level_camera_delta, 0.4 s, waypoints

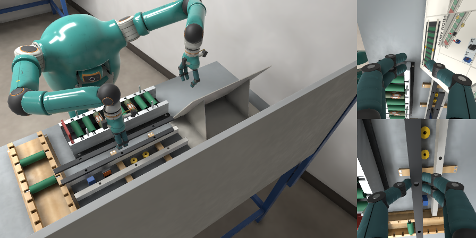R -182 856 632, 3 100 -5, 56 -6 -83, 14, tips 0 -16 144, 12 15 146, -12 15 146. L 86 800 933, 0 100 1, 56 1 -83, 35, tips 0 27 145, 12 -25 147, -12 -26 147. Base. Camera 984, 4 75 66, 100 -5 0

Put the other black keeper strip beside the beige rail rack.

R542541443499500500486t500525487i500479491m500480491 L500500500500500500499t500500500i500500500m500500500 B500500500
